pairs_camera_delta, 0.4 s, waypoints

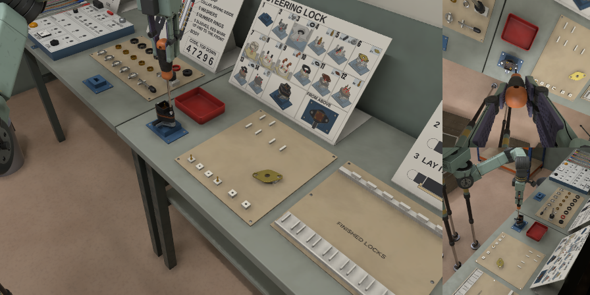R -133 -230 874, 0 74 68, 91 29 -31, 31. Base. Camera 682, 0 -73 -68

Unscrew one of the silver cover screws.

position x=+0 y=+1 z=-1 rotation rx=-0.1 ry=+40.3 rz=+36.9 grip=-9 | base forward=+0 left=+0 turn_left=+0.0
